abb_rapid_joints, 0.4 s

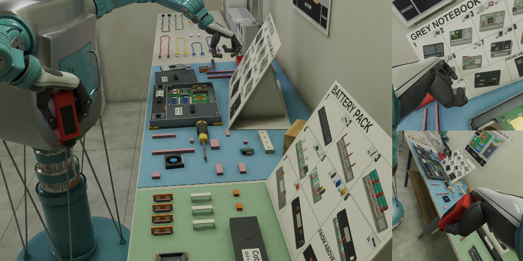R joints 3 63 48 118 111 -102 -24, 335 -395 239, -2 15 -99, 62 78 10, 35, tips 16 13 124, 22 63 125, 5 64 125. L joints 105 82 -103 116 59 -49 70, 526 373 127, 12 -26 -96, -95 -32 -3, 15, tips 17 -26 106, 17 -68 108, 6 -44 74. Torso joints 249. Base. Camera 818 -1144 624, -24 86 -45, 97 24 -5
T_ROB_R: MoveAbsJ [2.6,62.7,48.2,117.9,111.0,-102.2,-23.7], vmax, fine, tool0;
T_ROB_R: g_MoveTo 35.4;
T_ROB_R: Set_thumb [16.3,13.2,124.2];
T_ROB_R: Set_index [21.8,63.4,125.4];
T_ROB_R: Set_middle [5.4,63.7,125.3];
T_ROB_L: MoveAbsJ [105.4,81.8,-103.2,115.7,58.7,-48.9,70.4], vmax, fine, tool0;
T_ROB_L: g_MoveTo 14.9;
T_ROB_L: Set_thumb [17.0,-26.2,106.3];
T_ROB_L: Set_index [17.1,-68.5,108.1];
T_ROB_L: Set_middle [5.9,-43.8,73.9];
Set_torso [248.8];
Set_base [0.0,0.0,0.0];

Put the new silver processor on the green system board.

T_ROB_R: MoveAbsJ [2.6,62.8,48.2,117.8,111.0,-102.2,-23.6], vmax, fine, tool0;
T_ROB_R: g_MoveTo 20.6;
T_ROB_R: Set_thumb [19.6,57.2,110.3];
T_ROB_R: Set_index [19.2,35.0,111.6];
T_ROB_R: Set_middle [4.9,47.6,118.1];
T_ROB_L: MoveAbsJ [106.2,64.8,-104.0,121.8,49.4,-60.5,95.0], vmax, fine, tool0;
T_ROB_L: g_MoveTo 14.7;
T_ROB_L: Set_thumb [16.9,-26.4,106.3];
T_ROB_L: Set_index [17.0,-68.2,108.1];
T_ROB_L: Set_middle [5.7,-43.9,73.8];
Set_base [0.0,0.2,0.0];
